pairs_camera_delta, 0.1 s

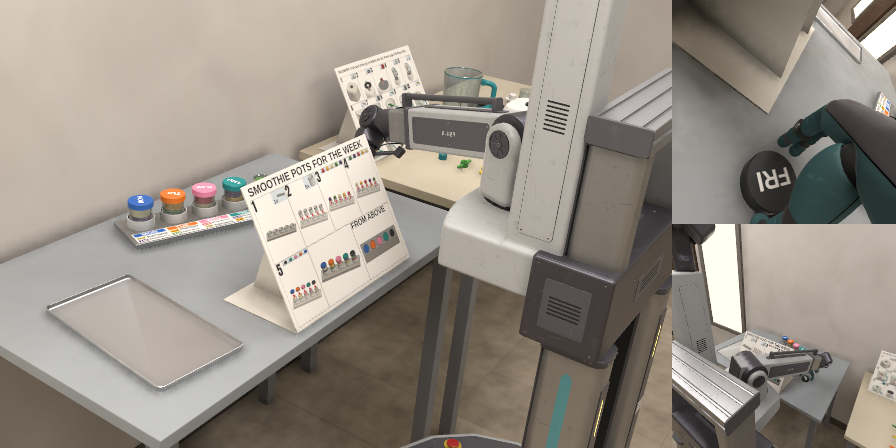R 32 -36 2121, -6 90 44, -61 31 -73, 68, tips 15 6 122, 24 89 123, 6 89 123, -8 32 78, -18 32 71. Base. Camera 914, 6 -90 -44

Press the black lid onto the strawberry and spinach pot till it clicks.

position x=+1 y=+4 z=+2 thumb thumb_x=+0 thumb_y=+0 thumb_z=+0 index index_x=+0 index_y=+0 index_z=+0 middle middle_x=+0 middle_y=+1 middle_z=+0 ring ring_x=+0 ring_y=+0 ring_z=-1 little little_x=+0 little_y=+0 little_z=+1 | base forward=+0 left=+0 turn_left=+0.0
